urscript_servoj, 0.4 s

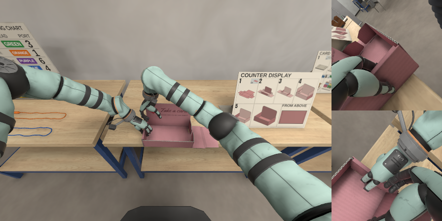R joints 81 9 -42 68 106 -125 28, 497 62 982, -8 -43 -90, 17 88 -44, 60, tips 13 3 105, 18 76 105, 4 76 106. L joints 112 48 -134 94 -7 36 67, 474 119 885, -1 0 -100, 10 100 0, 3, tips 14 -44 103, 19 -60 105, 3 -59 103. Torso joints 246. Base. Head 0 37. Camera 145 1 1375, 71 0 -70, 0 -100 0
servoj([1.4151, 0.1531, -0.7360, 1.1862, 1.8466, -2.1755, 0.4893]) # right
rq_move(65) # right
set_thumb([0.013, 0.003, 0.105]) # right
set_index([0.018, 0.076, 0.105]) # right
set_middle([0.004, 0.076, 0.106]) # right
servoj([1.9554, 0.8348, -2.3379, 1.6434, -0.1236, 0.6218, 1.1749]) # left
rq_move(246) # left
set_thumb([0.014, -0.044, 0.103]) # left
set_index([0.019, -0.060, 0.105]) # left
set_middle([0.003, -0.059, 0.103]) # left
set_torso([0.246])
set_base([0.000, 0.000, 0.0000])
set_head([0.0016, 0.6490])

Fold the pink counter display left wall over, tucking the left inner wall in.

rq_move(66) # right
set_index([0.018, 0.076, 0.106]) # right
servoj([1.9547, 0.8230, -2.3392, 1.6235, -0.1358, 0.6383, 1.1647]) # left
rq_move(255) # left
set_thumb([0.018, -0.076, 0.083]) # left
set_index([0.017, -0.036, 0.096]) # left
set_middle([0.004, -0.048, 0.099]) # left
set_base([0.000, 0.000, -0.0002])
